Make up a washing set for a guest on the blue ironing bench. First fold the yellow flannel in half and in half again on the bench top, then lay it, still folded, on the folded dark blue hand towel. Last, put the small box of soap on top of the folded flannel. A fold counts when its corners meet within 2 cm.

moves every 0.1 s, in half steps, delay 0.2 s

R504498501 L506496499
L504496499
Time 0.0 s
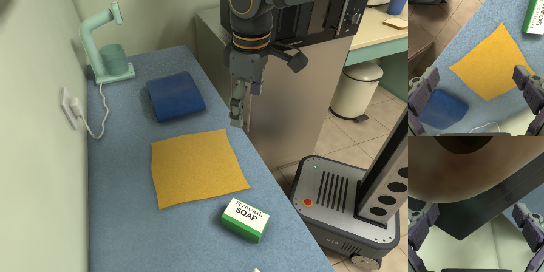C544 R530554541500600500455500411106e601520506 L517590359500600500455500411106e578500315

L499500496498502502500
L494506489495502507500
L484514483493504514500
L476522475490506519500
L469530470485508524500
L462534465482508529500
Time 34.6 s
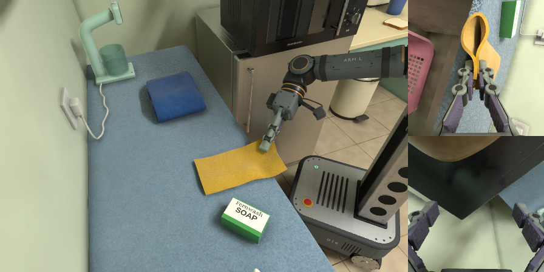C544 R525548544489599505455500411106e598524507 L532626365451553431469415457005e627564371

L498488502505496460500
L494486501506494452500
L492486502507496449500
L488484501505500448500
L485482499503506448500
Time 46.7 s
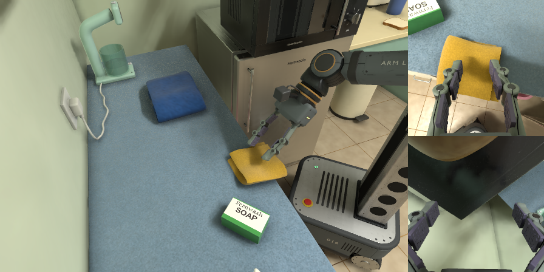C544 R525548543490599505455500411106e598524507 L529619359437571468446490583055e627548334

L523496509520462526500
L525496509520462526500
L525496511520462526500
L525496511521460528500
L525496511521460528500
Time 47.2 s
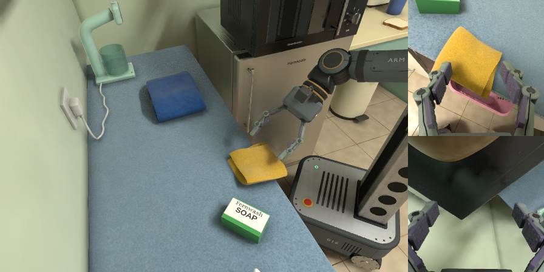C544 R525548543490599505455500411106e598524507 L533618360434564460430468564074e635552343

L527498510521460528500
L526498508520462526500
L526498508520462526500
L525496509520462526500
L523498509521462528500
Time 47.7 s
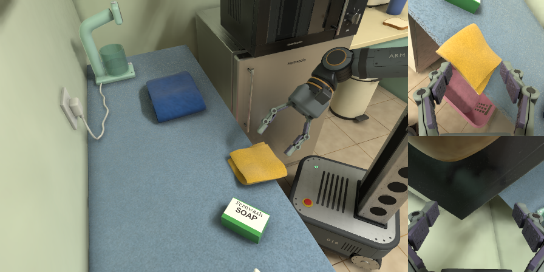C544 R525548544489599505455500411106e598524507 L538617362435558451424447538074e642554354

L523500509519462529500
L520502508518460527500
L520504508520460526500
L518506506520462526500
L518512506521462528500
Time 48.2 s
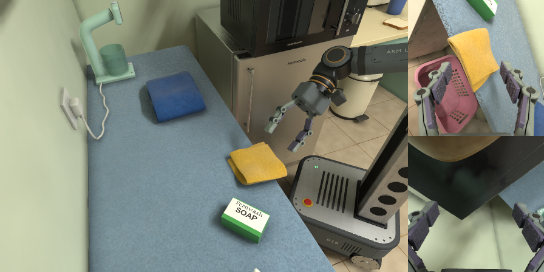C544 R525548544489599505455500411106e598524507 L542617364439554442430430509074e644556364

L516518507521462528500
L513526505520460526500
L510532506520462526500
L507538503520462526500
L504540501520462526500
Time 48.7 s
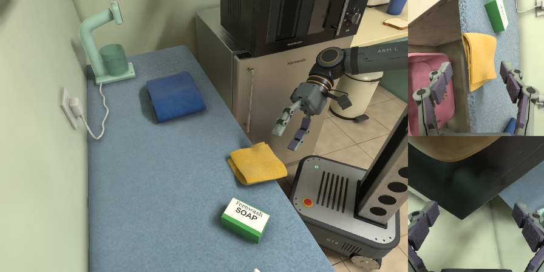C544 R525548544489599505455500411106e598524507 L545621365445552434445418482074e642559371

L502540502520462526500
L502536502519466522500
L502528502516474519500
L502518500511482512500
L502508500
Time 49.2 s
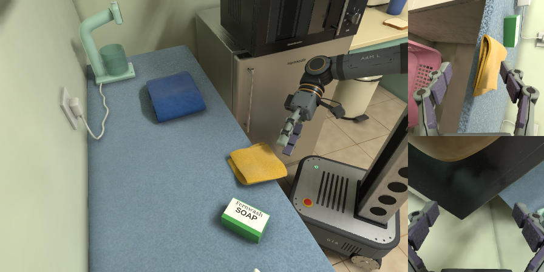C544 R525548544489599505455500411106e598524507 L545629366454552428467415459074e636562374

hold
L502500500500500500500
hold
hold
L484498493
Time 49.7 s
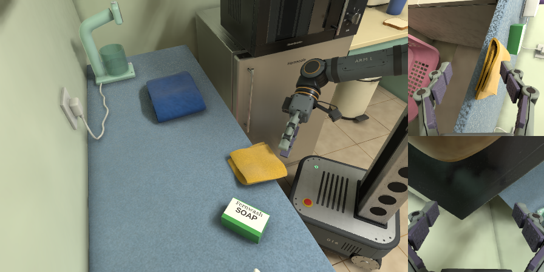C544 R525548544489599505455500411106e598524507 L545631366456553427473415455074e635562375

L466498487
L446498479
L437498475
L440498476
L449494481
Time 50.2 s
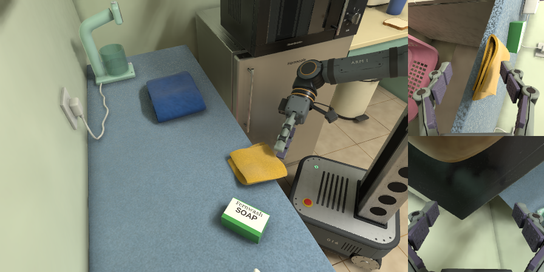C544 R525548544489599505455500411106e598524507 L540631364455552427473415455074e629564372

L464484487
L480472492
L489466496
L493466497
L495476497
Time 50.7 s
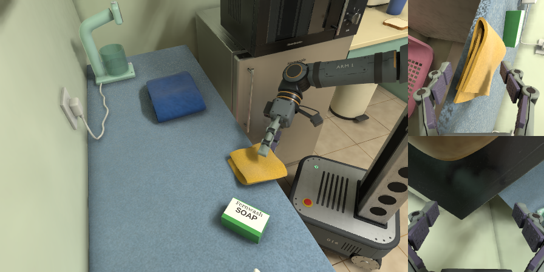C544 R525548544489599505455500411106e598524507 L531628361456553427473415455074e623565369

hold
hold
hold
L502496500
hold
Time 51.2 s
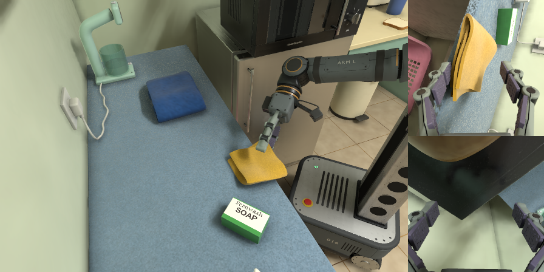C544 R525548544489599505455500411106e598524507 L530625361456553427473415455074e623565368

L502498500500500500460
L502498500500500500460
L502498500500500500460
L502498500
L502496498500500502460
L497494495498500502460
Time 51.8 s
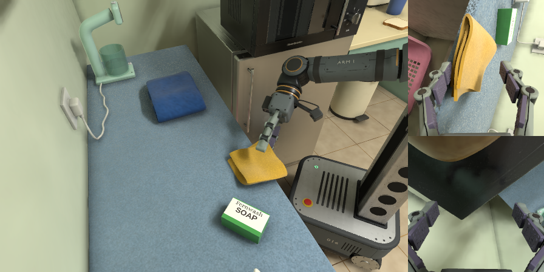C544 R525548544489599505455500411106e598524507 L530625361456553428472415455067e624564369

L496498493498500502460
L499500496500500500467
hold
L502498502
hold
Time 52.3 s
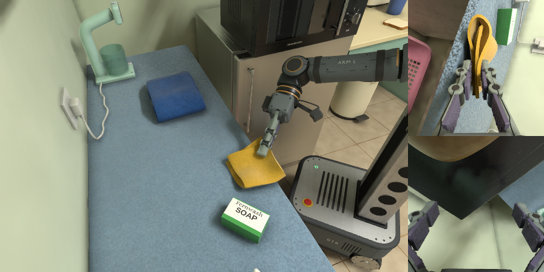C544 R525548543489599505455500411106e598524507 L530625361456553428473415455010e623564368

hold
hold
hold
L491482496502508500500
L480464494503518497500
L462442496505530495500
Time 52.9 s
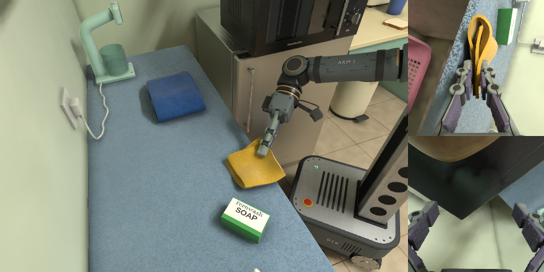C544 R525548544489599505455500411106e598524507 L530625361456553428473415455010e623564368

L449428503505540495500
L443430519505546495500
L438436536503550495500
L434442553501552496500
L429442567501552496500
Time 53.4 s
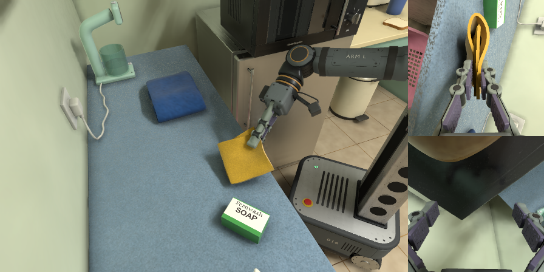C544 R525548543489599505455500411106e598524507 L522614362443557441460418459009e624561357

L424440574501554496500
L423440576502554498500
L423440576502554498500
L423442576502552498500
L424448582501552496500
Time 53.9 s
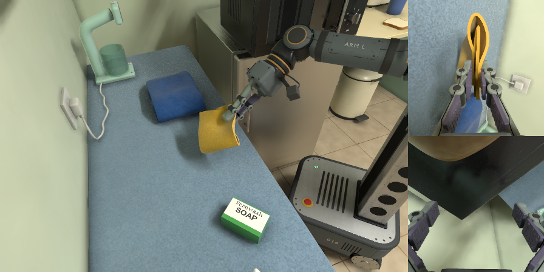C544 R525548544489599505455500411106e598524507 L507603375428559465446420475009e617561353

L425458586502554498500
L428472592502554498500
L429482598502554500500
L432490601500554500500
L433498605500554502500
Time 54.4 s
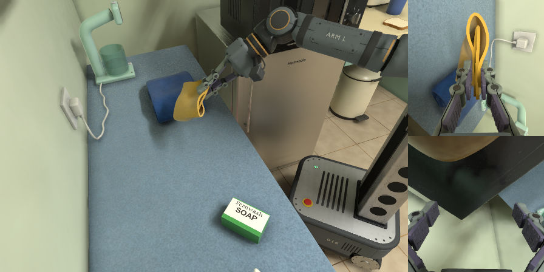C544 R525548543489599505455500411106e598524507 L492595392421561492439421494009e605562354

L433502607500554502500
L434502609500554502500
L436502608500552502500
L437504606500552502500
L445508596500548502500
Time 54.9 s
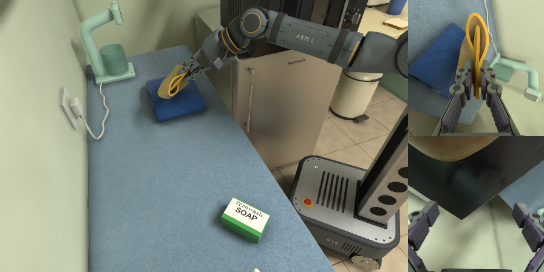C544 R525548544489599505455500411106e598524507 L478595412423561520441420515009e593563365

L458516579500542502500
L482532547503528505500
L502550520504516507500
L520560498504506507500
L526560488504502507500
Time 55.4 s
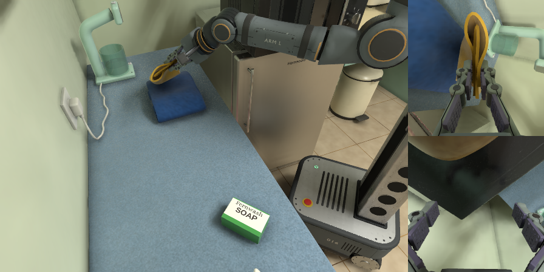C544 R525548544489599505455500411106e598524507 L469599428430559541449419530009e584562372

L528556486
L526550486503502505500
L518536490501502504500
L513522493
hold
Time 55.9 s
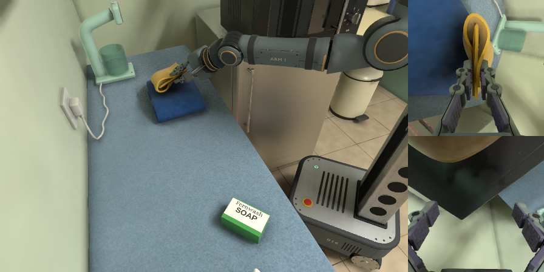C544 R525548544489599505455500411106e598524507 L473609427428554544454416528010e589563371

hold
hold
L502504498
L502504498497500497522
L502498498
L502492498
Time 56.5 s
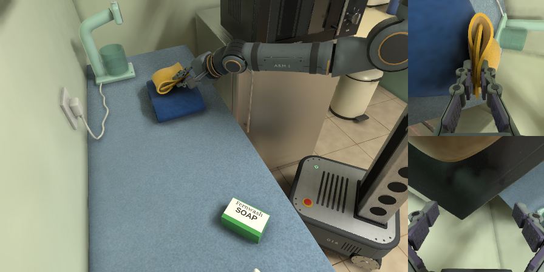C544 R525548544489599505455500411106e598524507 L474611426428553544455415528010e589563371

L502486498
L504480499
L519482492
L533486482
L547490473
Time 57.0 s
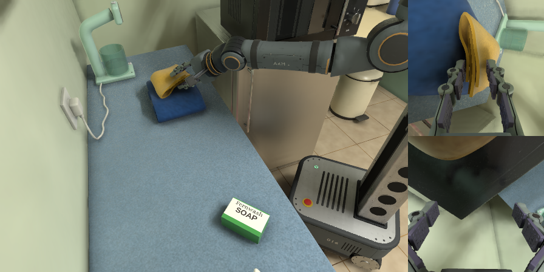C544 R525548544490599505455500411106e598524507 L474609426428554544454416529032e590563370

L553490470
L555486469
L551484470
L538486479
hold
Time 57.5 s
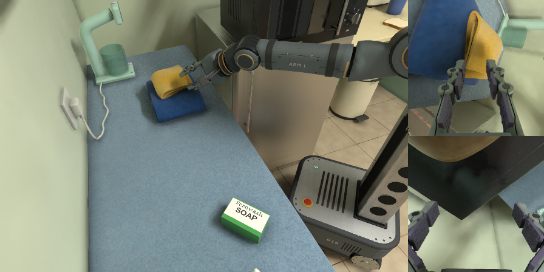C544 R525548543490599505455500411106e598524507 L484607420428554544454416529032e598563361

hold
hold
hold
hold
L504498499
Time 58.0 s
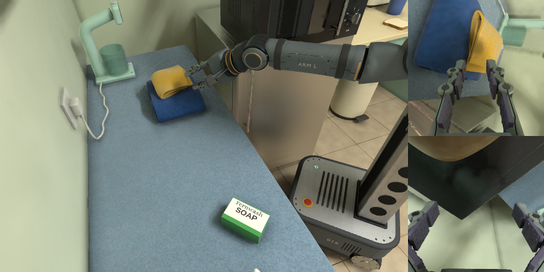C544 R525548544489599505455500411106e598524507 L486606419428554544454416529032e600563358

hold
L504498499
L503498497
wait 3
L498504498500508500468
L491508496500520500500
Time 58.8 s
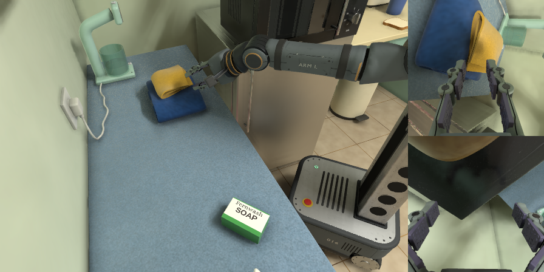C544 R525548543489599505455500411106e598524507 L486606418428554544454416529032e600563358

L482514492500534500500
L475516489500542500500
L475516487500544500500
L475512489500542502500
L477510499500530502500
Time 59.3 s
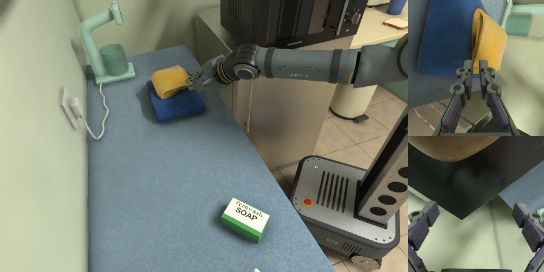C544 R525548543489599505455500411106e598524507 L483610417439555557460417538000e592560355

L480510511500518502500
L488508519
L493504524500504500500
L497500525
L499498523
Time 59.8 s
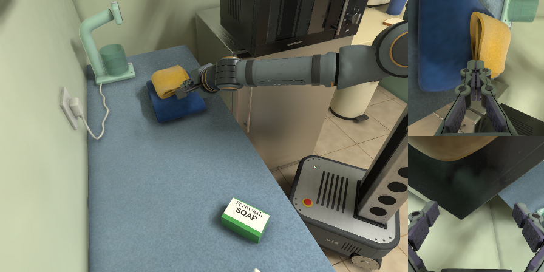C544 R525548543489599505455500411106e598524507 L479612419447554565466416543000e584559358

L502496518
L504496507
L511494494
L520490479
L528486471500494500500
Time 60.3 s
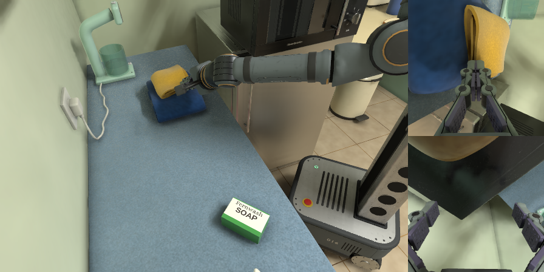C544 R525548544489599505455500411106e598524507 L479612422448555565466416543000e584559360

L535478472500488498500
L547470473497478497500
L556460477497472497500
L555458480498470498500
L546462484498476498500
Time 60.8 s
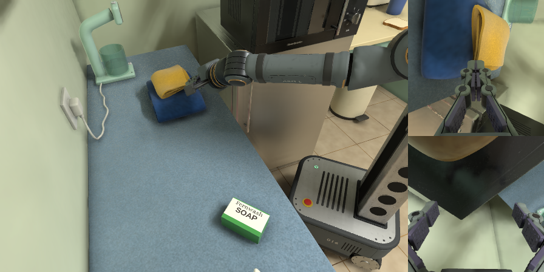C544 R525548543490599505455500411106e598524507 L486608416443556559461417541000e593559351

L529474492500484500500
hold
hold
hold
hold
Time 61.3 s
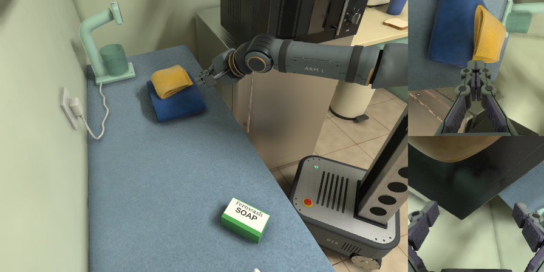C544 R525548544489599505455500411106e598524507 L491604414437557552456418537000e599558347

hold
L488508503500508500500
L471520506500518502500
L451532511503528503500
L440538515503532503500
L445532518505528503500
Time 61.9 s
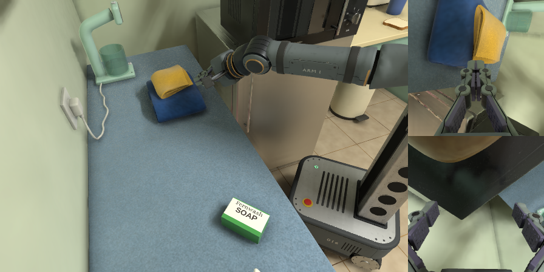C544 R526547543489599505455500411106e598524507 L489606414439557555458418539000e595558349

L456524522503520503500
L473514524
L484508528
L492504528
L496502528
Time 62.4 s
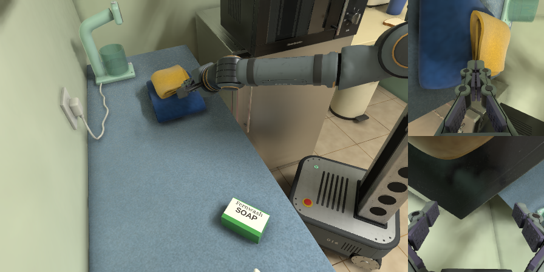C544 R525548543489599505455500411106e598524507 L479612419448554566466416543000e584559358

L498500527
L499498525
L500496518
L504496507
L512494489
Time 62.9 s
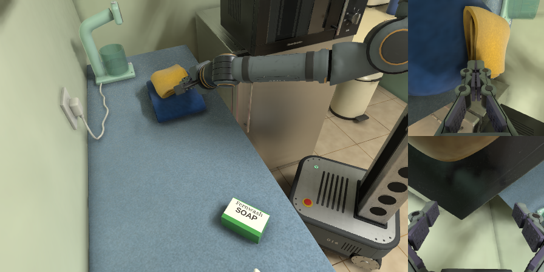C544 R525548544489599505455500411106e598524507 L478612424448555565466416543000e583560363

L518492471
L529486463500496500500
L537480463500492500500
L556470467498482498500
L572460472497472497500
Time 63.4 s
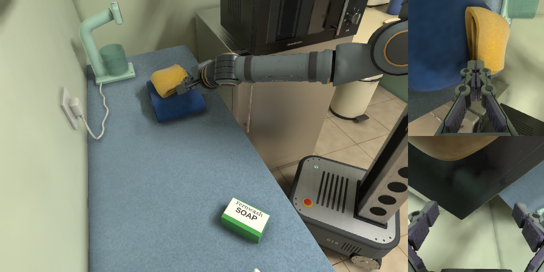C544 R525548544490599505455500411106e598524507 L480611421447555565466416543000e587559357

L575454479497470497500
L568456483498472498500
L545468490
L523482495500490500500
hold
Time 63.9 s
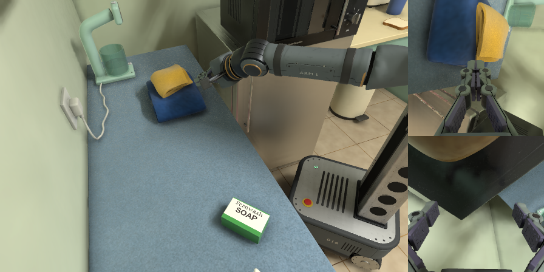C544 R525547543489599505455500411106e598524507 L493604415438557554457418538000e601558347

hold
hold
hold
hold
hold
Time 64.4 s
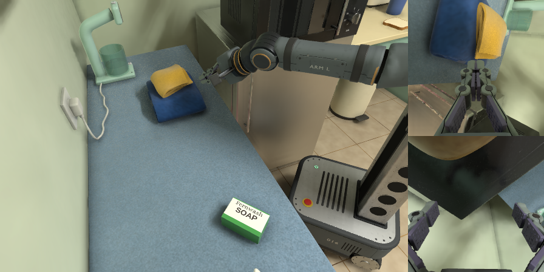C544 R525548544490599505455500411106e598524507 L494603415437557552456418537000e602558346

hold
L502498502
hold
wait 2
L509498477493496497540
L516500453484492493540
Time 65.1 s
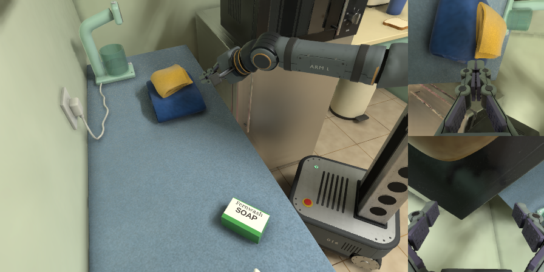C544 R525548543489599505455500411106e598524507 L495603415437557552456418537000e602558346

L524500423473488490540
L529502401466486487540
L535502388462484486540
L537504381460482484540
L537502379458482485540
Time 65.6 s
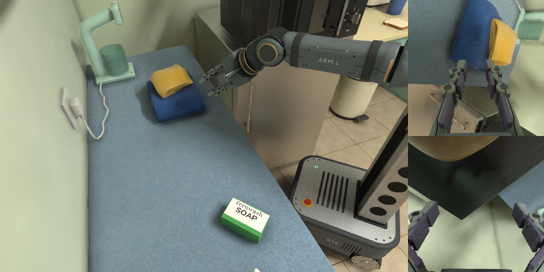C544 R525548543489599505455500411106e598524507 L499604401438569537448428546042e601551335

L536502377458482485540
L536502377458482485536
L538502375455482483500
L540502374455480483500
L540500374455480483500
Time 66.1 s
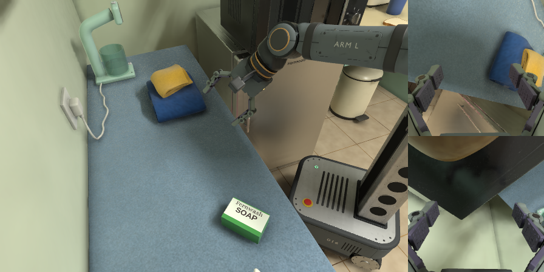C544 R525548543489599505455500411106e598524507 L505605377443582509436449557106e597535320

L540500374455480483500
L540500374455482483500
L540500374457482483500
L540498374457482483500
L540496376457482483500
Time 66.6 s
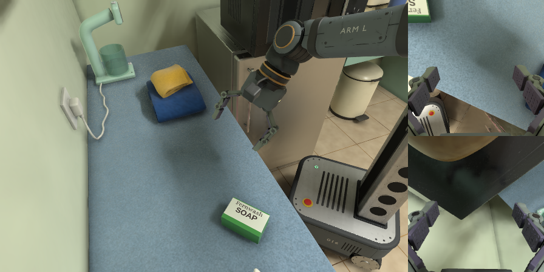C544 R525548543489599505455500411106e598524507 L512606353453585478424473559106e589519314

L541496380458482485500
L536496394462484486500
L530496413469486488500
L520494444
L514494470
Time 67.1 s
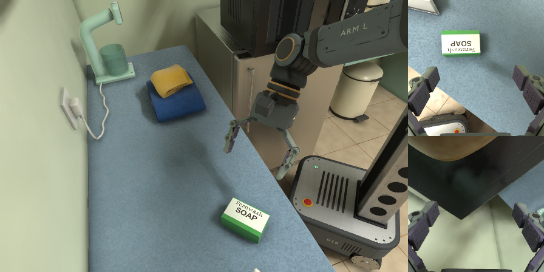C544 R525548543489599505455500411106e598524507 L518607331465580452416496555106e586512312

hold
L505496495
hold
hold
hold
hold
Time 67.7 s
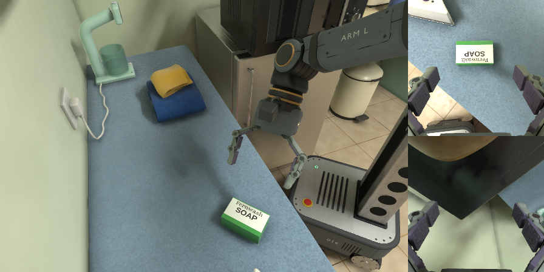C544 R525548543489599505455500411106e598524507 L520606328467579448415500553106e586512312

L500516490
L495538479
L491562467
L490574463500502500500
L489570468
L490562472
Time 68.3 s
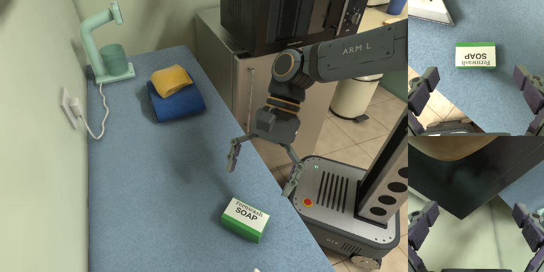C544 R525548543489599505455500411106e598524507 L518613324468579448415500553106e594526315

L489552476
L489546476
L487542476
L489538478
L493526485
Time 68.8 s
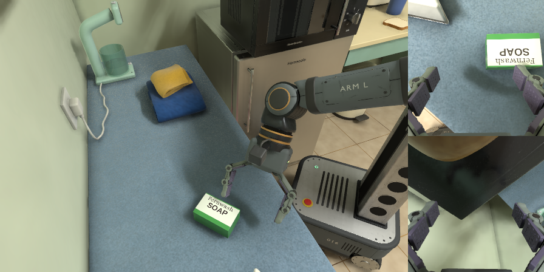C544 R525548543489599505455500411106e598524507 L515625318468579448415500553106e599538322

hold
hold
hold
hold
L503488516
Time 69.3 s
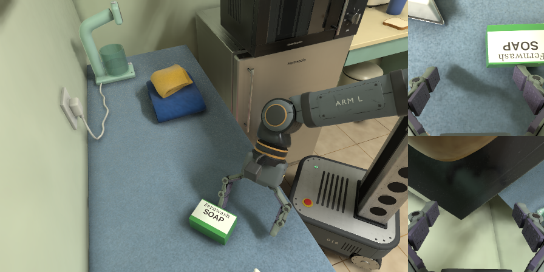C544 R525548543490599505455500411106e598524507 L514629316467579448415500553106e599541325

L498478529
L473474543
L448478544498498500500
L434488533
L435496512
L446504489
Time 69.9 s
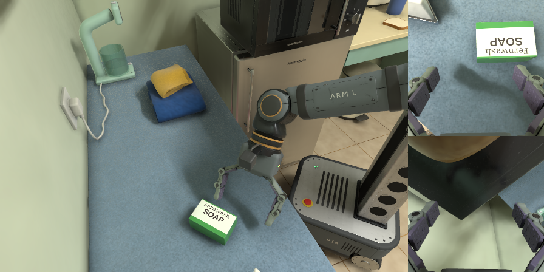C544 R525547543489599505455500411106e598524507 L509626322467579448415500553106e596545329

L461510470
L470514457500500502500
L476514458
L485508469
hold
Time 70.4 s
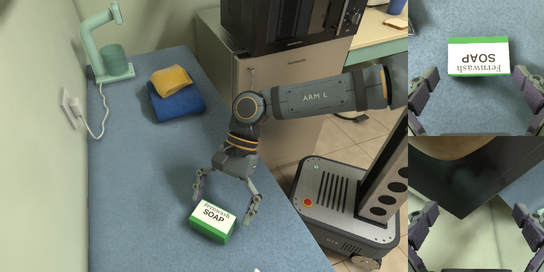C544 R525548543489599505455500411106e598524507 L499628318468579447415500553106e589548335

hold
L502498498
hold
hold
L502496502500500500465
